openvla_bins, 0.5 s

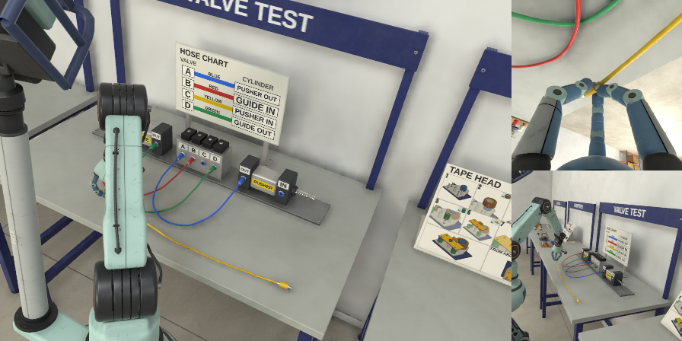R -488 71 1418, -38 69 62, -22 58 -78, 7, tips 0 -16 149, 3 7 144, -9 7 147. Base. Camera 1032, 11 -79 -60

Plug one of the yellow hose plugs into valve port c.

177 115 122 126 148 142 0 128 128 128 128 128 128 128 128 128 128 128 128
